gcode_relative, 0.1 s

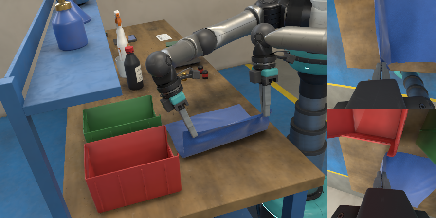R 524 -249 88, -7 34 -94, -66 -72 -21, 2. L 353 -87 94, 19 13 -97, -66 -72 -22, 2. Camera 1175 119 622, -70 -50 -51, -52 85 -12

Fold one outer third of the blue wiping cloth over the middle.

T1 G91 G1 X3.8 Y3.8 Z-2.0 A1.3 B-1.7 C0.0 S1.1
T2 G91 G1 X4.2 Y3.8 Z-2.1 A1.3 B-1.5 C-0.3 S3.7
